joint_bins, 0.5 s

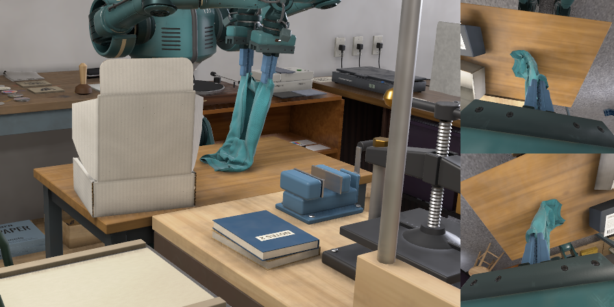R joints 110 2 -100 66 116 -96 -111, 476 26 242, -11 -6 -99, -10 -99 7, 3. L joints 113 27 -93 115 107 -83 81, 365 37 242, 9 -9 -99, 11 99 -8, 4. Torso joints 420. Base. Camera 1969 -1110 561, -79 55 -27, 56 83 4

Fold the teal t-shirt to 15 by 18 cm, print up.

117 109 124 109 127 140 123 9 121 146 118 143 115 129 126 10 127 128 128 128
